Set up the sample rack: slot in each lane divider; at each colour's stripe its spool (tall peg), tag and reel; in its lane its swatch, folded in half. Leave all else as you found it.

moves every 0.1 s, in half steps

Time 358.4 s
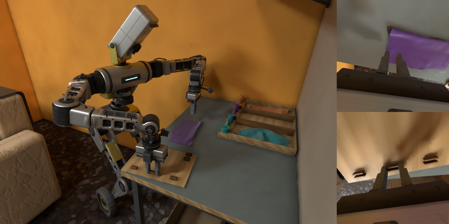C526 R484646405500600500593500464028e413579408 L535634512498600496460495408018e550578585

R500500500500500500494
hold
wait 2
R508500502500504500500
R518498505500506500500
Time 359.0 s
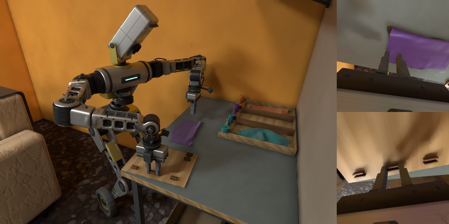C526 R485646406500600500593500463028e413579408 L535634512498600496460495408018e550578585

R522498505500508500500
R522498505500508500500
R520498503500508500500
R520498505500508500500
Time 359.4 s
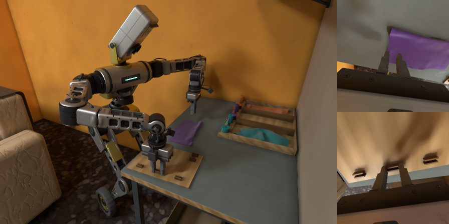C526 R489646406500600499591500458028e418579409 L535634512498600496460495408018e550578585

R520500503500508500500
R520500503500506500500
R520498505500508500500
R518498505500508500500
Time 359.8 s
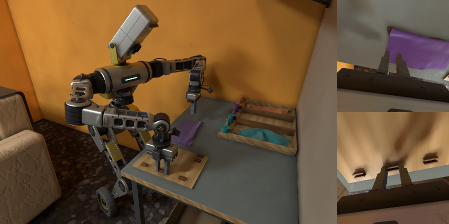C526 R494646407500600499588500453028e422580410 L535634512498600496460495408018e550578585

R512498502
hold
hold
R500498500500500500514 L500502500500500500528
R500496500 L500504502
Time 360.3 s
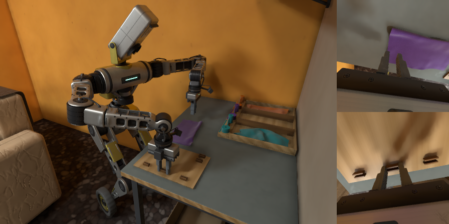C526 R495646408499600499588500452036e423580410 L535634512498600496460495408029e550578585

R500486502 L498510502
R500476502 L496514502
R500472500 L496516502
R502472500502502498500 L498516502
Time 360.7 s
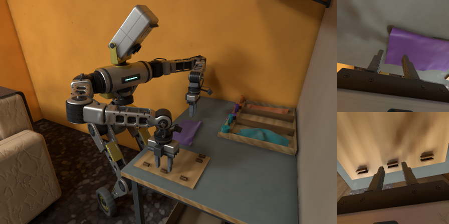C526 R495641408500600499588500452042e423578410 L534636512498600496460495409046e550579585

R512470510510506492500 L500514502
R519470521518512489500 L500512502
R523470525521518487500 L500512502
R525470525521518485500e492496498 L500514500
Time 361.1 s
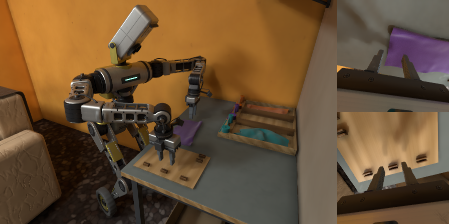C526 R498635411507599510583499445042e422578410 L534639513498600496460495409046e550579586

R527468525521518483500e492496498 L498512500
R527468525521518485500e492502498 L498512502
R527466527521516485500e494504498 L500512502
R527466527521516483500e490502498 L500512500
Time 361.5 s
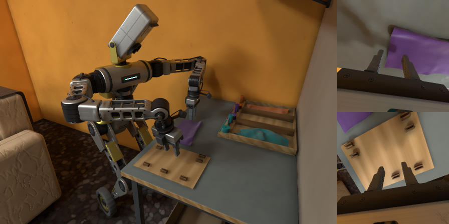C526 R504628417521595523575499434042e420577410 L534642513498600496460495408046e550580586

R531472523519516483500e492506498 L500512500
R535472519517518481500e492506498 L500506500
R535472517515518481500 L500506500
R533476517515516481500 L498510500
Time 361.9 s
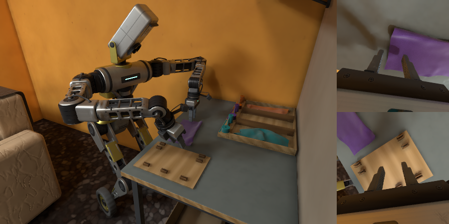C526 R511622421537588531566499425042e419578409 L534644513498600496460495408046e550580585

R535472515515516479500 L500506500
R533472515515518479500 L500506500
R535472515515518481500 L500506500
R537472516515518481500 L500506500
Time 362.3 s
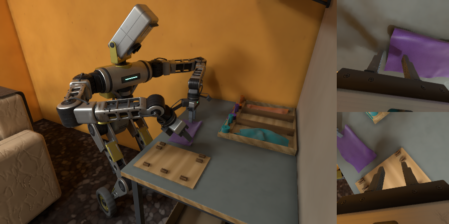C526 R518615425553577534555498417042e417581409 L534645513498600496460495408046e551581585

R537474518515516481500 L500506500
R533474515513516481500 L500506500
R522482509508510488500 L500504500
hold
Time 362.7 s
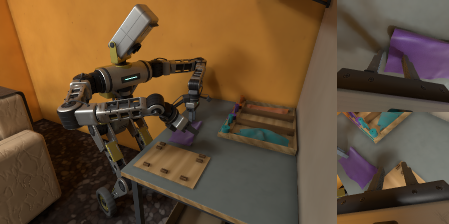C526 R525611428566567534546500411042e417582409 L534647513498600496460495408046e551581585

hold
hold
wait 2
L500504500
L500506500
